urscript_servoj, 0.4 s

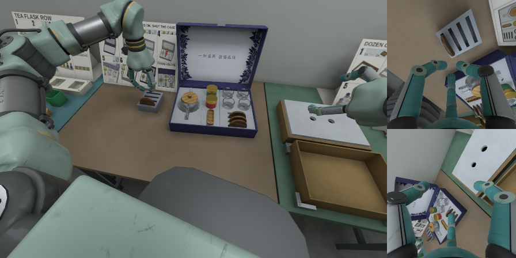R joints 122 56 -110 138 -147 80 61, 514 -209 248, 77 13 -63, -62 -8 -78, 95, tips 0 -56 147, 49 28 147, -48 28 147. L joints 95 59 -87 92 -128 122 1, 496 388 138, -3 -1 -100, 99 17 -3, 22, tips 0 19 147, 17 -9 146, -16 -9 146. Torso joints 293. Base. Head 22 52. Camera 94 28 521, 56 23 -79, 37 -93 0
servoj([2.1264, 0.9772, -1.9276, 2.4018, -2.5742, 1.3910, 1.0678]) # right
rq_move(84) # right
set_thumb([0.000, -0.056, 0.147]) # right
set_index([0.049, 0.028, 0.147]) # right
set_middle([-0.048, 0.028, 0.147]) # right
servoj([1.6573, 1.0324, -1.5115, 1.6062, -2.2376, 2.1372, 0.0128]) # left
rq_move(216) # left
set_thumb([0.000, 0.019, 0.147]) # left
set_index([0.017, -0.009, 0.146]) # left
set_middle([-0.016, -0.009, 0.146]) # left
set_torso([0.293])
set_base([0.000, 0.000, 0.0000])
set_head([0.3804, 0.9150])

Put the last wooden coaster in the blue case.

rq_move(83) # right
set_index([0.048, 0.028, 0.147]) # right
servoj([1.5755, 1.0815, -1.5081, 1.5952, -2.2341, 2.0434, 0.0002]) # left
set_base([0.000, 0.000, 0.0004])
set_head([0.3822, 0.9144])
